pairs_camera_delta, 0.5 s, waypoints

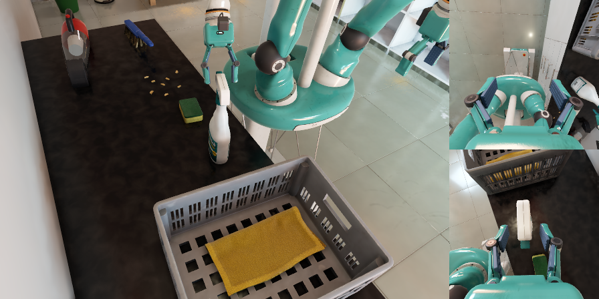R -10 -186 770, 6 97 23, -98 10 -16, 60. L 457 -195 705, -6 66 75, -87 33 -37, 96. Camera 715, 6 -66 -75

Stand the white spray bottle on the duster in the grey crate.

R: position x=+2 y=+44 z=+10 rotation rx=-0.3 ry=-0.2 rz=+0.5 grip=-3 | L: position x=+0 y=+0 z=+0
